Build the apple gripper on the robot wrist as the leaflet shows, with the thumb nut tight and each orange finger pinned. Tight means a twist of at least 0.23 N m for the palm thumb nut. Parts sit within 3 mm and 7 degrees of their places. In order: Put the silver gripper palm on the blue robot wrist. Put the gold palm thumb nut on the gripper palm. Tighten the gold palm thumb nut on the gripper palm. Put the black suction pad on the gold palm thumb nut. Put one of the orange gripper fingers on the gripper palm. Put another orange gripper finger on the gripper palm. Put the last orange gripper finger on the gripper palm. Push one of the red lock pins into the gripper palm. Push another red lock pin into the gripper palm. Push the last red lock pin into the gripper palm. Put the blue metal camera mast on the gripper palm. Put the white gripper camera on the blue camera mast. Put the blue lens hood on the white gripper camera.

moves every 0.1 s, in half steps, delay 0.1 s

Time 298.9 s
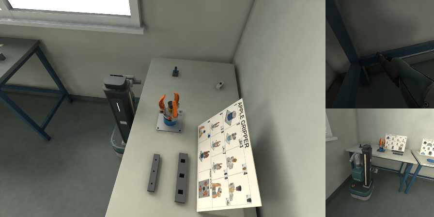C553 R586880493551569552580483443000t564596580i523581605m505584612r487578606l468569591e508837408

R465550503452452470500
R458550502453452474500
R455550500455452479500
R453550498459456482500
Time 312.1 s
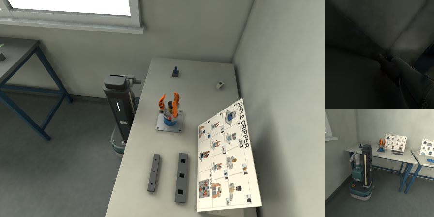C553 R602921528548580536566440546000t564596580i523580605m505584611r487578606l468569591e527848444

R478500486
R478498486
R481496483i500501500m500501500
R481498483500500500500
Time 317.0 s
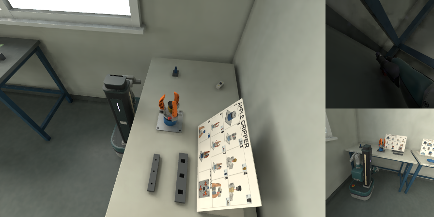C553 R558921483543581540562442553000t564596580i523580605m505584611r487578606l468569591e511830404

R500488503
R501486501499498499500
R500488500
R500488500500500500500
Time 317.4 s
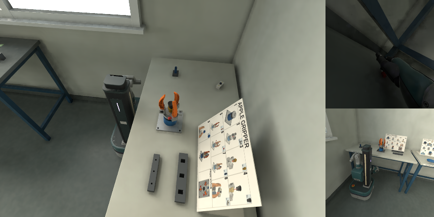C553 R558918483543581540561442553000t564596580i523580605m505584611r487578606l468569591e511828403

R501488501
R500482500
R497474500499500501500
R497470497
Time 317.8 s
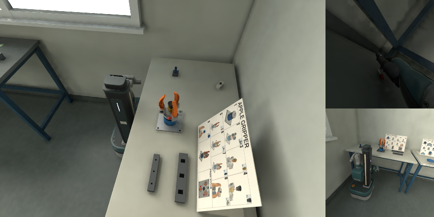C553 R558915483542581540562442553000t564596580i523580605m505584611r487578606l468569591e511825402

R497472497499500501500
R499482499
hold
hold
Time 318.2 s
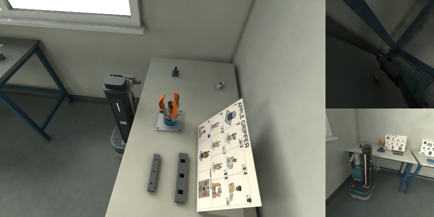C553 R558910483541582539562443554000t564596580i523580605m505584611r487578606l468569591e511821400

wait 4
R500502500
hold
hold
hold
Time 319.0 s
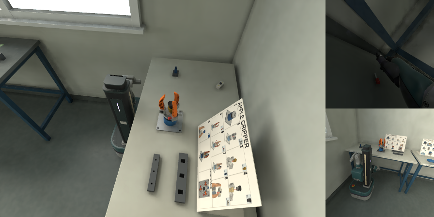C553 R558911483542582539562443554000t564596580i523580605m505584611r487578606l468569591e511822400

R500498500
R504494501501504501500e506498503
R513488504506510503500e507500504
R522484506510516504500e506502505
R529478507513524506500e506502505
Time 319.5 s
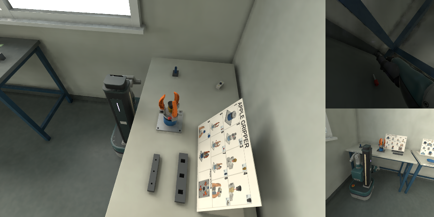C553 R560909483543581540567442547000t564596580i523580605m505584611r487578606l468569591e512821401

R532474507518530510500e506502505
R533472505519536514500e507504507
R536472502519540517500e510502506
R531476498518542519500e510502506
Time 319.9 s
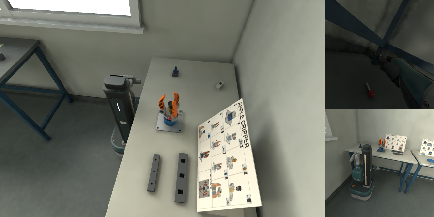C553 R567904484544580540580444523000t564596580i523580605m505584611r487578606l468569591e513822401

R525480496518544522500e510504509
R517486496517544526500e510504509
R507492495514544529500e510504509
R496498496513540530500e510504509
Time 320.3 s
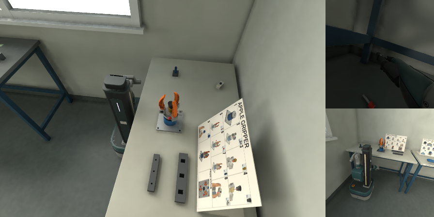C553 R571900483541583536591462484000t564596580i523580605m505584611r487578606l468569591e516822403

R486502498510536531500e510504509
R480504498507532531500e512502508
R475504501505526531500e512502508
R470504503503522530500e510500506
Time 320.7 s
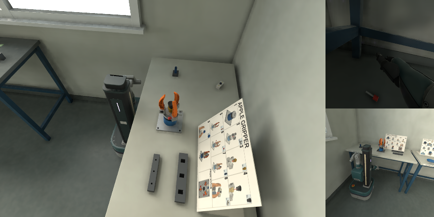C553 R567901483530589534590485460000t564596580i523580605m505584611r487578606l468569591e518823405

R473502503503518524500e507500507
R476502503501512520500e506500505
R483502504501508514500e504502504
R490500502
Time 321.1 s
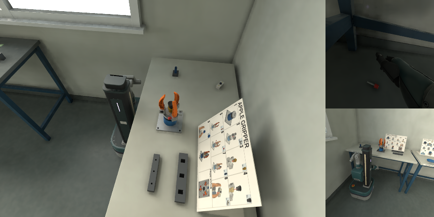C553 R562902483520592533587499451000t564596580i523580605m505584611r487578606l468569591e519823406

hold
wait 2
Rt501500501i500500501
Rt509487509i499504508m499494498r500498499
Rt510456528i497512517m499481492r500488496l501494498
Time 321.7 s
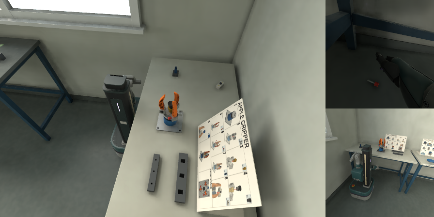C553 R561902483519593533587500450000t566595581i523581606m505584611r487578606l468569591e519823406

Rt488427541i494520517m500468480r501473484l504483492
Rt448410534i494519509m501469470r503468471l508474480
Rt444434517m502480474r504475469l508477476
Rt464463501m501492485r503488480l506488481
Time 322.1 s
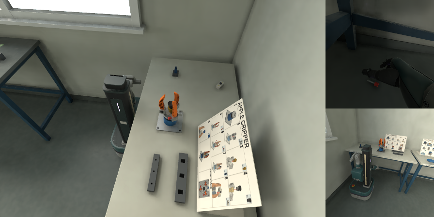C553 R561902483519593533587500450050t543512626i516604624m505549585r489547583l472545577e519823406

Rt489485497m501497493r500497489l504498490
Rt493494498r500500494l502500494
R500502500t494507501i499497501
R500510500t495512501i499491501e493512502
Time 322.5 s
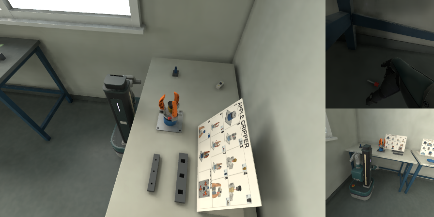C553 R561902483519593533587500450072t519488623i516605624m506544575r490540567l478539562e519823406

R501518501t499512501i500489502e485522502
R501520501t500509498i500488499e480526501
R501518501500500500500t500509493i500489492e479526503
R501518499t500512485i500489487e479526503
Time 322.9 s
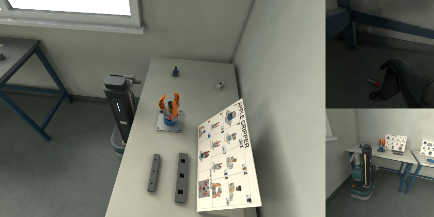C553 R561906484519593533587500450049t515503624i515590625m506544574r490540566l479539560e515828406

R500518500t501511484i501489484e479524503
R500520500t501509489i501490490e479526505
R500518503500500500500t501511495i501490495e482522505
Rt501510498i501491499e489514503
